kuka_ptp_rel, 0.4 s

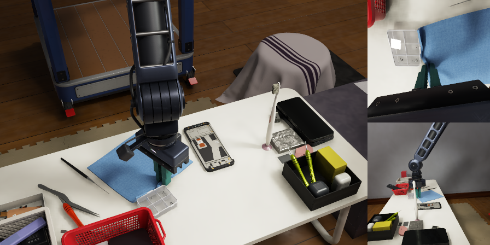R joints -3 97 -12 49 20 36 52, 990 -116 13, 0 0 -100, -90 -43 0, 8. Camera 1554 -300 716, -68 28 -67, 39 92 -1

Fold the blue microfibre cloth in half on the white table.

PTP_REL {A1 2.33, A2 -2.53, A3 4.27, A4 5.62, A5 1.31, A6 -8.20, A7 -5.09}
GRIP(0.0)
